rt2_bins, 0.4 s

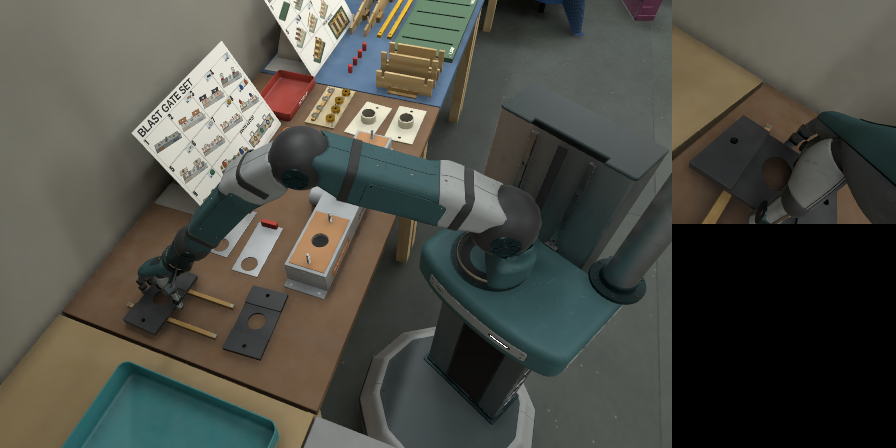R 541 -510 842, 20 8 -98, 43 -90 1, 60, tips 15 -5 124, 15 97 125, 6 43 74. Base. Camera 566 221 1801, -38 -50 -78, -76 64 -4

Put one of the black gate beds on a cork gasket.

0 128 128 128 128 128 128 143 128 140 128 129 115 129 128 128 124 128 128 128
